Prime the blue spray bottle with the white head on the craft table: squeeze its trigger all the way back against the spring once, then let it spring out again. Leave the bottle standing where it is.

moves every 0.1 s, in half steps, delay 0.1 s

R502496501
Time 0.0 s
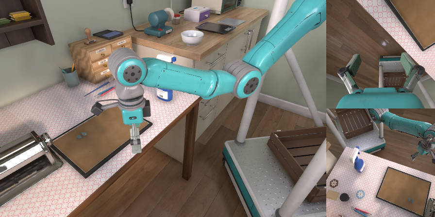C537 R476616355500600500487500599096

R502496505499498502500
R505494513497496505500
R504490524497496510500
R504484533496494513500
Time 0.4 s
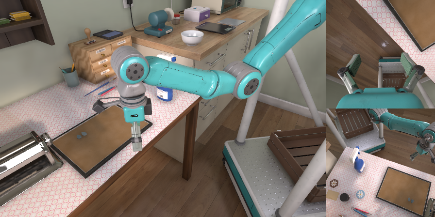C537 R477615357497600499485501599096

R507478541495492515500
R511476550492490516500
R514468558490488520500
R516460568490486522500
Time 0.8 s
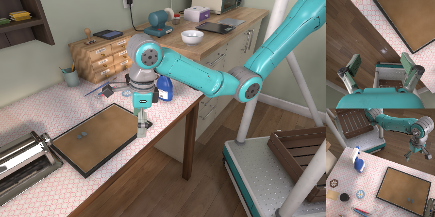C537 R478610367485599493478504598096

R519458576490486522500
R521456581488486521500
R522456584488486521500
R525456587488486521500
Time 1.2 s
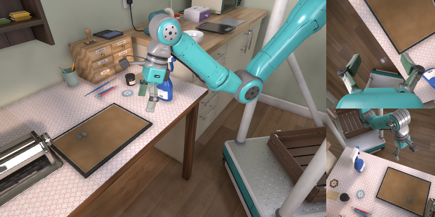C537 R482601384469593481467508594096

R524456589489484519500
R524454589489482519500
R525454587490482520500
R526454588492482521500
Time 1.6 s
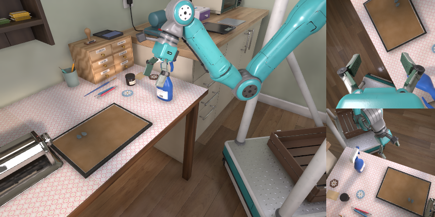C537 R488591404458585469453509588096

R528460589493482519500
R531466588493482519500
R534472590496482518500
R537478593498482519500
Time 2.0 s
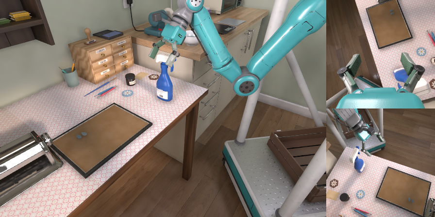C537 R494583423451576458440506580096

R537486593499482520500
R536492595500482518500
R533504593499482515500
R526522588498484513500
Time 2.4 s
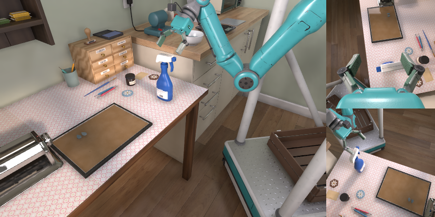C537 R502581445447568450429496571096

R518540573499488506500
R511552556497490501500
R504556538497494496500
R502550519498498495500
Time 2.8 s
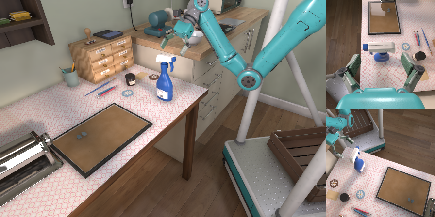C537 R505591460449565444423495564096

R499538506499498493500
R499528502498498495500
R500518500499500497500
hold
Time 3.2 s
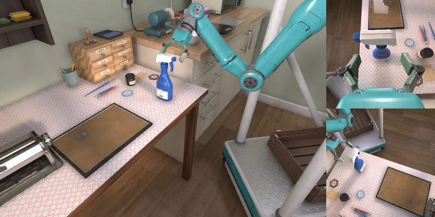C537 R505599461453566442422499562096

R502498501
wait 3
R503496499
R503494499
hold
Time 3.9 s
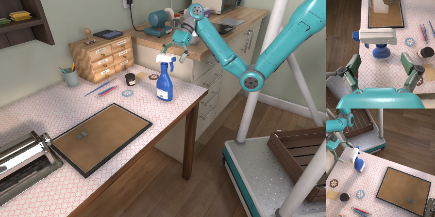C537 R505599462453567442422499563096

hold
R503498499
R502506492497496501500
R501516485494492504500
R496522476490490506500
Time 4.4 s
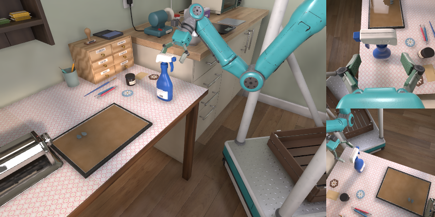C537 R505600461453566441421500562096

R489526468487488509500
R484526464487488509500
R484524464490490506500
R486518469493492505500
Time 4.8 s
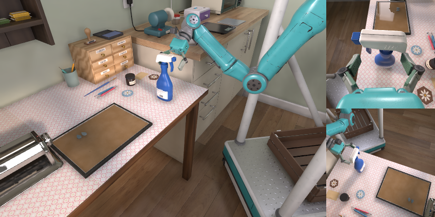C537 R502606454456558431416500555096

R491512478
R496506489
R501500498
hold
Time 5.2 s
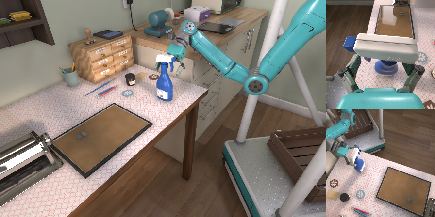C537 R500609449457554428414500551096

R502498501500500500469
hold
hold
hold
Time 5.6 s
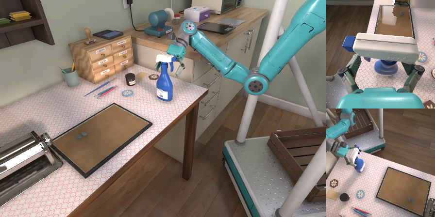C537 R500609449457555428414500551093

hold
hold
R503496499499500502491
R502498501
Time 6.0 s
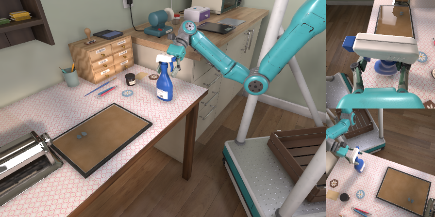C537 R500609449457555428414500551065

R502498501500500500490
R499498502501500498490
R497498501499500497489
R499498502498500499500
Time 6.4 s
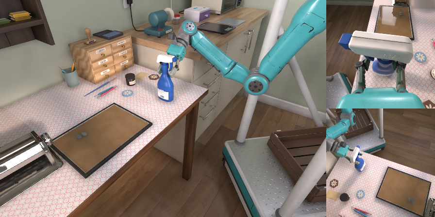C537 R499609450456554428414499551050

R499500502
hold
R500500500499500497492
hold
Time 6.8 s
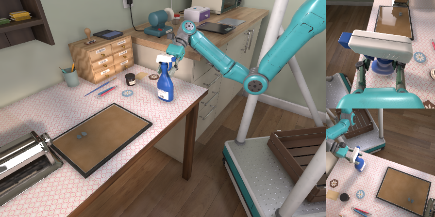C537 R499609450456554428414499551049

hold
R502498501500500500500
hold
hold
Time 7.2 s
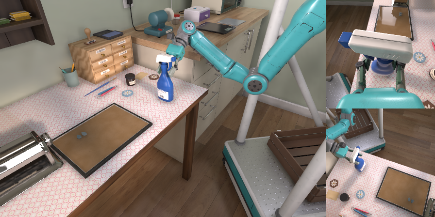C537 R498609450456554428414499551048

hold
R503498499500500500540
R503498499500500500540
R501498498499500497540
R500496500499500497540
R502496501500500500529
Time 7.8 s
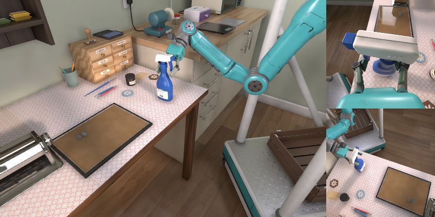C537 R498609450457554428414499551067

hold
hold
hold
hold
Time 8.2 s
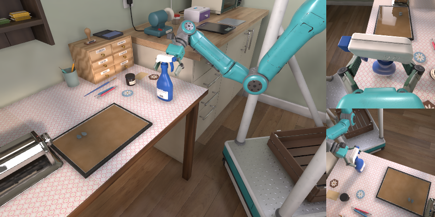C537 R498609450457554428414499551096

R505496503
R510492507
R515486514
R520482518
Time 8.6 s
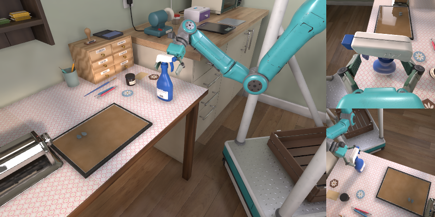C537 R500608451457554428414499551096

R520478523
R518476527
R518464527
R521450526
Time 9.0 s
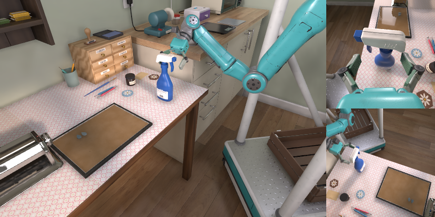C537 R504603457456554428414499551096

R520430527
R516412526
R515418520
R510440511498500499500
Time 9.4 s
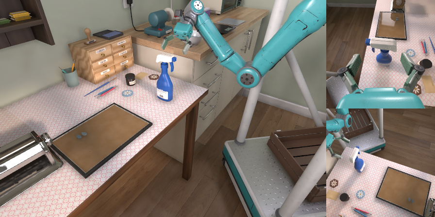C537 R508587463456554428414499552096

R505466504
hold
R503496499499500502500
R503498499
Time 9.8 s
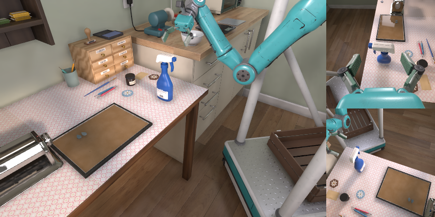C537 R508581464456554428414500552096

hold
hold
hold
hold
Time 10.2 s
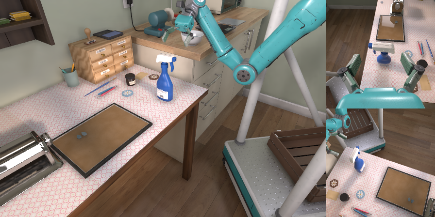C537 R508582464456553428414499552096

hold
hold
hold
hold
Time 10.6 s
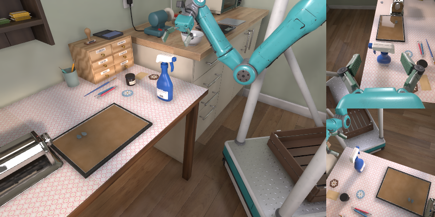C537 R508582464456553428414499552096

done
